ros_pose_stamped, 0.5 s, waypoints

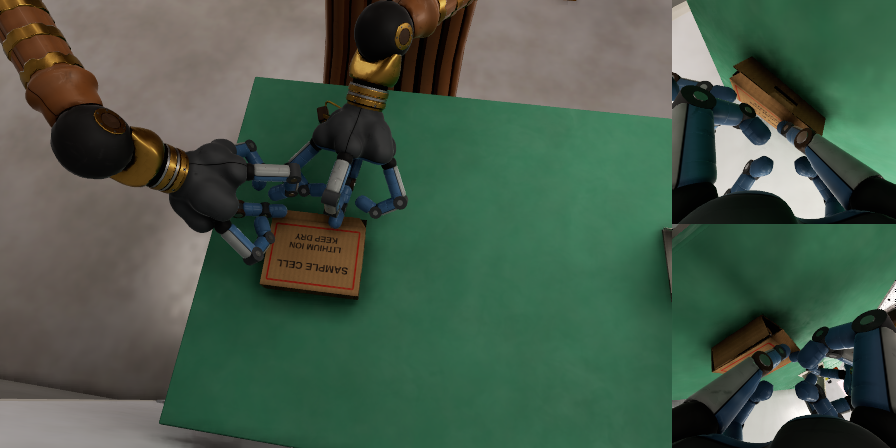R 570 -143 77, -15 59 -79, -24 75 61, 15, tips 0 0 179, 34 0 133, 0 35 132, -34 0 132. L 566 -50 62, 75 -14 -65, -64 10 -76, 13, tips 0 -1 178, 34 0 132, 0 -34 132, -34 0 132. Base. Camera 832 14 708, -37 -9 -93, -16 99 -3
right_pose: {position: {x: 0.5697, y: -0.1426, z: 0.0775}, orientation: {x: 0.141, y: -0.936, z: -0.321, w: 0.030}}
right_gripper: {position: 0.0154}
right_thumb: {thumb_x: 0.0000, thumb_y: -0.0004, thumb_z: 0.1790}
right_index: {index_x: 0.0342, index_y: 0.0003, index_z: 0.1326}
right_middle: {middle_x: 0.0001, middle_y: 0.0346, middle_z: 0.1320}
right_ring: {ring_x: -0.0343, ring_y: 0.0001, ring_z: 0.1319}
left_pose: {position: {x: 0.5656, y: -0.0505, z: 0.0625}, orientation: {x: -0.585, y: 0.693, z: -0.327, w: 0.265}}
left_gripper: {position: 0.0132}
left_thumb: {thumb_x: 0.0000, thumb_y: -0.0010, thumb_z: 0.1784}
left_index: {index_x: 0.0340, index_y: -0.0003, index_z: 0.1319}
left_middle: {middle_x: 0.0000, middle_y: -0.0338, middle_z: 0.1324}
left_ring: {ring_x: -0.0338, ring_y: -0.0002, ring_z: 0.1321}
base: {forward: 0.0000, left: 0.0000, turn_left: 0.000}

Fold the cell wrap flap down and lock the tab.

right_pose: {position: {x: 0.5708, y: -0.1425, z: 0.0707}, orientation: {x: 0.137, y: -0.936, z: -0.322, w: 0.029}}
right_gripper: {position: 0.0157}
right_thumb: {thumb_x: 0.0000, thumb_y: -0.0001, thumb_z: 0.1789}
right_index: {index_x: 0.0343, index_y: 0.0003, index_z: 0.1325}
right_middle: {middle_x: 0.0001, middle_y: 0.0348, middle_z: 0.1322}
right_ring: {ring_x: -0.0341, ring_y: 0.0005, ring_z: 0.1327}
left_pose: {position: {x: 0.5653, y: -0.0504, z: 0.0616}, orientation: {x: -0.585, y: 0.694, z: -0.326, w: 0.265}}
left_gripper: {position: 0.0150}
left_thumb: {thumb_x: 0.0000, thumb_y: 0.0002, thumb_z: 0.1791}
left_index: {index_x: 0.0347, index_y: -0.0003, index_z: 0.1319}
left_middle: {middle_x: 0.0001, middle_y: -0.0339, middle_z: 0.1323}
left_ring: {ring_x: -0.0339, ring_y: -0.0002, ring_z: 0.1320}
